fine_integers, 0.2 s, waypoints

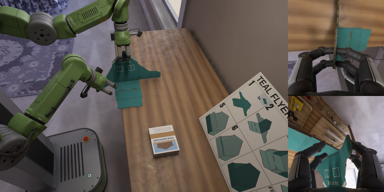R 364 88 778, 37 33 -87, -65 76 1, 51, tips 19 -33 146, 18 34 147, -18 35 147, -18 -33 146. L 475 162 862, -2 -16 -99, -13 -98 16, 0, tips 18 5 129, 18 -9 129, -18 -9 129, -18 6 127. Base. Camera 369 -500 1406, 19 60 -78, 96 -28 1
36449,8795,77801,-9234,24864,2559,5134,1881,-3347,14629,1842,3387,14664,-1842,3459,14672,-1842,-3275,14615,47536,16234,86183,29745,-1954,-69,0,1795,511,12853,1842,-920,12886,-1843,-893,12892,-1842,594,12703,0,0,0

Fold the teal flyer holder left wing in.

38105,7597,78253,-11170,24126,1730,4979,1886,-3328,14626,1842,3228,14662,-1842,3318,14656,-1842,-3294,14603,47476,16201,85777,29759,-2008,-137,0,1817,-777,11876,1842,1095,11482,-1842,1267,11295,-1842,-1116,11411,-1,-3,0
